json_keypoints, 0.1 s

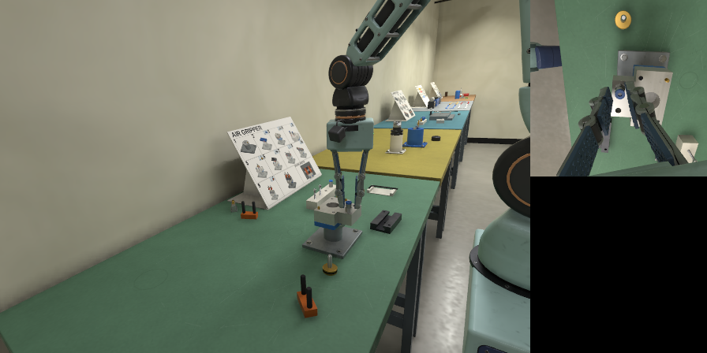R 341 -120 136, 0 0 -100, 95 30 0, 22. Base. Camera 115 488 400, 58 -76 -30, -80 -59 -8
{"arm": {"points": [341.2, -120.2, 256.5, 320.7, -126.2, 136.5, 361.1, -113.4, 136.5]}, "base": [0.0, 0.0, 0.000]}

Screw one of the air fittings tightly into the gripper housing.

{"arm": {"points": [342.0, -119.4, 256.5, 324.0, -130.9, 136.5, 359.1, -107.2, 136.5]}, "base": [0.1, 0.0, 0.000]}
